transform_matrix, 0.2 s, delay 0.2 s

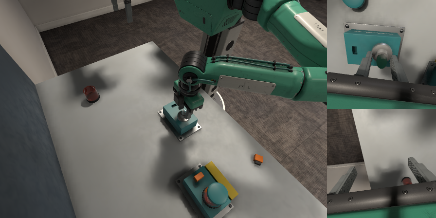R 439 -122 260, 0 0 -100, 0 100 0, 110. L 468 337 94, 0 0 -100, 16 99 0, 38. Camera 751 578 621, -35 -46 -82, -80 60 1
right matrix: -1.000 0.000 -0.002 0.439 0.000 1.000 -0.002 -0.122 0.002 -0.002 -1.000 0.260; gripper: 0.110
left matrix: -0.987 0.158 -0.004 0.468 0.158 0.987 -0.003 0.337 0.004 -0.003 -1.000 0.094; gripper: 0.038

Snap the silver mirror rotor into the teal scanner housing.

right matrix: -1.000 0.000 -0.001 0.439 0.000 1.000 -0.001 -0.122 0.001 -0.001 -1.000 0.260
left matrix: -0.998 0.060 -0.001 0.468 0.060 0.998 -0.001 0.338 0.001 -0.001 -1.000 0.096
